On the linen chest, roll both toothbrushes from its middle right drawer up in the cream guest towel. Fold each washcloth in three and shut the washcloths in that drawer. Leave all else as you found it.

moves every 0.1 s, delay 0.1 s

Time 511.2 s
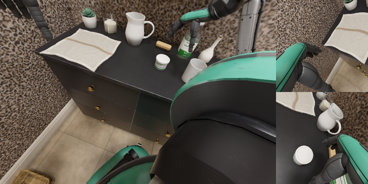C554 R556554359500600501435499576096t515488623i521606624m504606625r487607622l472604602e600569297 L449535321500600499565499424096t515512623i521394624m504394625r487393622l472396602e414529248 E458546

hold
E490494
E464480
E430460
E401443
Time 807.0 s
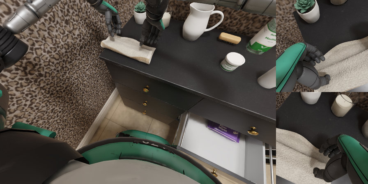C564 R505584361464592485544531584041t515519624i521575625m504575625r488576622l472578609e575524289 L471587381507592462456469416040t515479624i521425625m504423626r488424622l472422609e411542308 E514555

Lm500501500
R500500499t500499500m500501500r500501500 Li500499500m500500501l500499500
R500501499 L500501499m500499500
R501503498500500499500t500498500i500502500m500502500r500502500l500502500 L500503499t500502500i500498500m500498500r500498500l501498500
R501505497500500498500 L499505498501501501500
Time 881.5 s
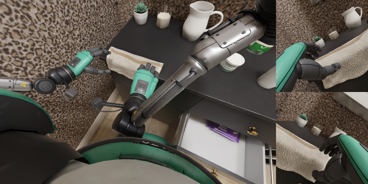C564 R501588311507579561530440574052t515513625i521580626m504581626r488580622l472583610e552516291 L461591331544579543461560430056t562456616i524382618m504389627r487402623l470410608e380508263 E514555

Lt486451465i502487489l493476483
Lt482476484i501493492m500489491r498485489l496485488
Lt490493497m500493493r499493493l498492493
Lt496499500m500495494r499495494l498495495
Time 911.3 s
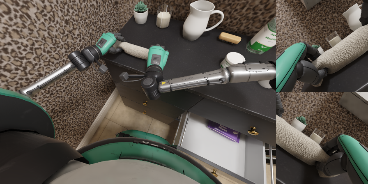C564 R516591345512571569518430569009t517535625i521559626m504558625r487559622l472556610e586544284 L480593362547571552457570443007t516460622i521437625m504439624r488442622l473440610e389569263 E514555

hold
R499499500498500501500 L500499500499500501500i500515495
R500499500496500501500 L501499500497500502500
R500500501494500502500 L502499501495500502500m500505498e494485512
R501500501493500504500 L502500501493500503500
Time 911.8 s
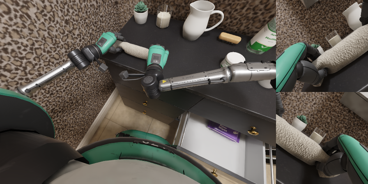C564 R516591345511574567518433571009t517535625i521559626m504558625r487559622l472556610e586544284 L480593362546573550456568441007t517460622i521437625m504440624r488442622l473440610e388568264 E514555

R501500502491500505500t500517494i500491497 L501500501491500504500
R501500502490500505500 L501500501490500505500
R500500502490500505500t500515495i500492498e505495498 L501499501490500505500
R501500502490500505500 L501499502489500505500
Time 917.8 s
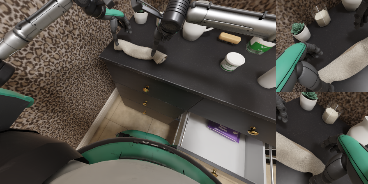C564 R517580349481598506531500595082t515498625i521595626m504595626r487596622l472596606e595534280 L482583366517598489444501417083t515502625i521404626m504404626r487404622l472403606e399551295 E514555

Rl500501500 E494497
Rl500502499 E474489
E444478
E410464
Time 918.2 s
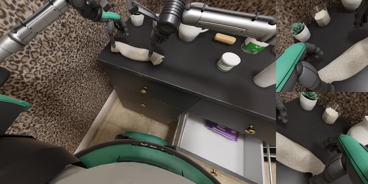C563 R512580350481598505526500597083t515498625i521595626m504595626r487596622l472596607e592535284 L476583365517598490449501414083t515502625i521404626m504404626r487403622l472403606e396551290 E511554

E380453
E357443
E344439
E342438
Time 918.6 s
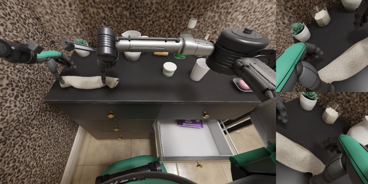C551 R456583338481598495477500597083t515498625i521595626m504595626r487596622l473594607e558538318 L418586334520598500495501400083t515502625i521404626m504404626r487403622l472403606e382554230 E483543

E351441
E371449
E400460
E435475
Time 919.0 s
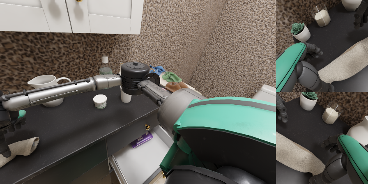C534 R404589290487598485426500567083t515498625i521595626m504595626r487596622l473594607e499543332 L374592265517598511553501415083t515502625i521404626m504404626r487403622l472403606e405560159 E448529

hold
hold
hold
hold
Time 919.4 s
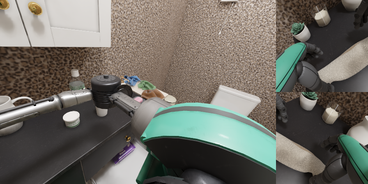C529 R396590272490598483415500553083t515498625i521595626m504595626r487596622l473594607e482545330 L371593243515598514567501425083t515502625i521404626m504404626r487403622l472403606e418561144 E438525

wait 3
E510503
E532511
E564523
E597535
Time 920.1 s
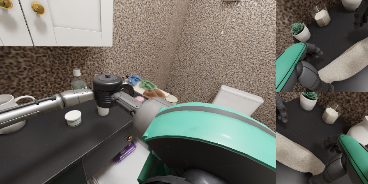C530 R397590276489598484417500556083t515498625i521595626m504595626r487596622l473594607e485544330 L371593247515598513564501423083t515502625i521404626m504404626r487403622l472403606e415561147 E440526

E626546
E646553
E656557
E654557
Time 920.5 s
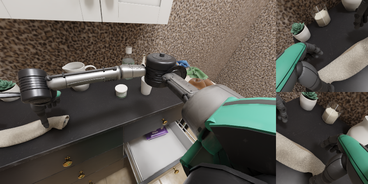C543 R429586319483598490451500587083t515498625i521595626m504595626r487596622l473594607e532540329 L393589305519598505523501403083t515502625i521404626m504404626r487403622l472403606e387557196 E467535

E642552
E619543
E587532
E551519
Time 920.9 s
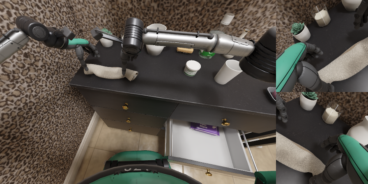C557 R493582348481598502510500599083t515498625i521595626m504595626r487596622l473594607e583536297 L455585357519598493463501407083t515502625i521404626m504404626r487403622l472403606e388553270 E502548

hold
hold
hold
hold
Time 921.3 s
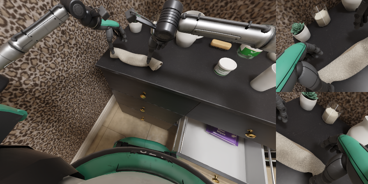C561 R513581349481598505527500596083t515498625i521595626m504595626r487596622l473594607e593535283 L478584365517598490447501415083t515502625i521404626m504404626r487403622l472403606e396552291 E512552

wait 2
R506497498501501500500 L503499498500500501500t500501500i500499500m500499500r500499500l500499499
R512495495501502500500 L506499497500498501500t500503500i500498500m500497500r500497500l500497499
R521491492502504500500 L511500494501497501500
R528489490502506499500e520493487 L514500492501496502500t501504500i500497500m500496500r500496500l499495498
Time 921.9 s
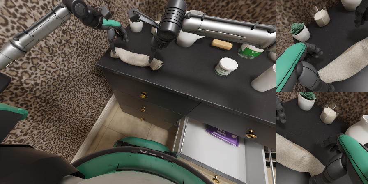C561 R516580348481598506529499596083t515498625i521595626m504595626r487596622l473594607e595535281 L479584364517598490448500415086t514503625i521403626m504403626r487402622l473404607e397552291 E512552

R534488488502508499500e525492482 L516501490501495502500i500497500
R538488486502508499500e527493478 L518501490501494502500t500503499i500496499m501497499r500497500l500496498
R540488486502506499500e527495475 L518502490501494502500t500503499i500497499m501497499r500497500
R541489486502503498500e529495471 L519503491501494502500m500497500l500498499
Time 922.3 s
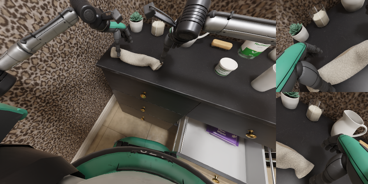C561 R530575344483598512538495592083t515498625i521595626m504595626r487596622l473594607e605532274 L485584360515599493454500411094t515507624i521399626m504399625r487398622l472399604e399553293 E512552

R542490487e528495468 L519505491501496503500
R541491487501500498500 L520507491501498503500
R538492489501500498500 L519510492502500503500
R533495490501500498500 L517513493
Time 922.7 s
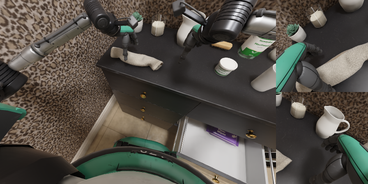C561 R547571338486598515541492591083t515498625i521595626m504595626r487596622l473594607e616531261 L493586357511599495460500409096t515510624i521397625m504396625r487396622l472397603e404556296 E512552

R525496492 L511515495501500502500
R517497495500500499500 L504516497
R509498498 L501516499
L499516500
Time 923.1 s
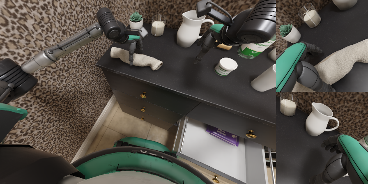C561 R558570335488598516540490591083t515498625i521595626m504595626r487596622l473594607e622530251 L498592355508600496459500409096t515510624i521397625m504396625r487396622l472397603e408559297 E512552

R500500500 L500513500
L499510500
hold
L500501500
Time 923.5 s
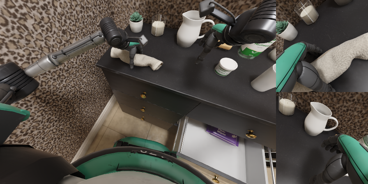C561 R559569335488598516540490591083t515498625i521595626m504595626r487596622l473594607e622530250 L498598355508600496459500409096t515510624i521396625m504396625r487396622l472397603e408561296 E512552

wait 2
Lt500496501i500505501m500505500r500504499l500503502
hold
Lt500496501i500502501m500501500
Lt500492501i500503500m500501500r500501500
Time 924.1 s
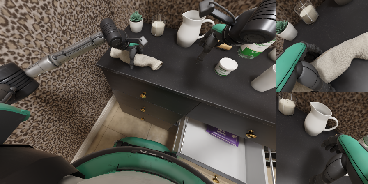C561 R559570335488598516540490591083t515498625i521595626m504595626r487596622l473594607e622530250 L498598355509600497460501409093t515507624i521400626m504398625r487400621l472400605e407561296 E512552

Lt500488502i499506501m500502501r500504500l500503501
Lt500486502i499507501m500503501
Lt500488501i500505501m500504501r500504500l500503501
hold
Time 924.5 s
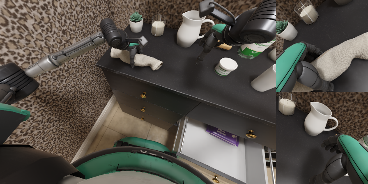C561 R559569335488598516540490591083t515498625i521595626m504595626r487596622l473594607e622530250 L498598355509600497460500409080t515497626i521406627m504399626r487403621l472403606e408561296 E512552

Li500502500
Li500502500m500502500
Lt501496500r500501500l500501501
Lm500503500
hold
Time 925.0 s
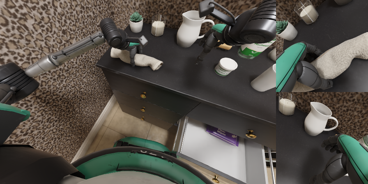C561 R559570335488598516540490591083t515498625i521595626m504595626r487596622l473594607e622530251 L498598355508600496459500409070t515491626i521410627m504402626r487405621l472404606e408561296 E512552

Lt500496500i500501500r500501500
Lm500502500l500501500
hold
Lt500496499i500501499r500501500
Lm500502500
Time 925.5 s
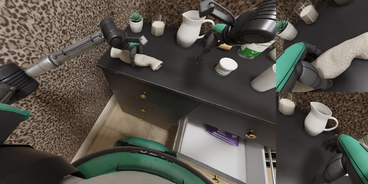C561 R559569335488598516540490591083t515498625i521595626m504595626r487596622l473594607e622530251 L498598355508600496460500409068t515490626i521411627m504404626r487406621l472406607e408561296 E512552

Lt500496499i500502499r500502500l500501501
Lt501494499i500505500m500506500r500505500l500504502
Lt501493499i500506500m500507500r500507500l501506502
Lt501492498i500507499m500509499r500508500l501508501
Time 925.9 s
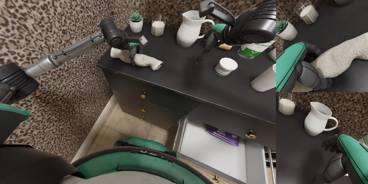C561 R559569335488598516540490591083t515498625i521595626m504595626r487596622l473594607e622530250 L498598355508600497459500409061t515486625i521414626m504405625r488409621l472407608e408561296 E512552

Lt500491499i500508499m500509500r500508500l500508500
Lt500491499i500508499m500510500r500508500l500508500
Lt500492499i500508499m500509500r500508500l500507500
Lt500492498i500507499m500509499r500508500l500507500
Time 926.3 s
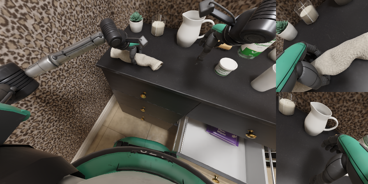C561 R559569335488598516540490591083t515498625i521595626m504595626r487596622l473594607e622530250 L498598355509600497459501409042t516476624i521423625m504415625r488419621l473418609e408561296 E512552

Lt500493498i500507499m500508499r500507500l500506500
Lt500493499i500506500m500506500r500506500l500505500
L500500500t500494499i500506499m500504500l500504500
L500500500500501500500t500494499i500506499m500504500r500504500l500504500
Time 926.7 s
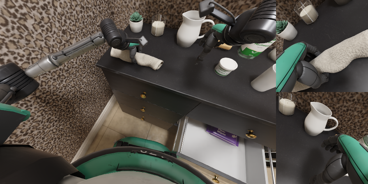C561 R559570335488598516540490591083t515498625i521595626m504595626r487596622l473594607e622530250 L498598355508600497460500409027t516469622i521430625m504425624r488428621l473426609e408561296 E512552

L500500501500503501500t500494499i500506499m500504500r500504500l500504500
L500500502500505501500t500495499
L501500504500507500500t500498500i500503500r500503500l500503500
L501500505500509500500t500500501i500502500m500501500r500503500l500503500
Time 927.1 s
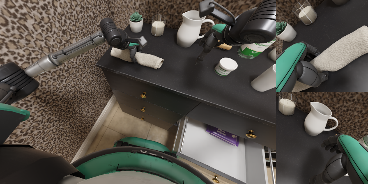C561 R559569335488598516540490591083t515498625i521595626m504595626r487596622l473594607e622530250 L498598355507600496456500410020t516466622i521434624m504429624r488432621l473430609e408561296 E512552

L501500506501511501500t500502501i500501501
L500500506501512501500i500501500m500500501r500502500l500502500
L500500506500512500500t499501500m500501501r500502500l500502500
L500500506500512500500t499501500r500502500
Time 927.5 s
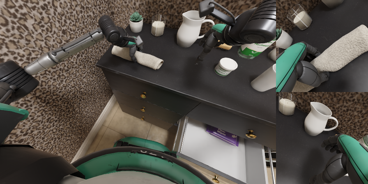C561 R559570335488598516540490591083t515498625i521595626m504595626r487596622l473594607e622530250 L498598357506600496443500418023t516469624i521434625m504430624r488435621l472433609e408560297 E512552

L500500507501512501500
L499500507501512501500t499501500
L499500506500512501500i500500501
L499500506500512500500
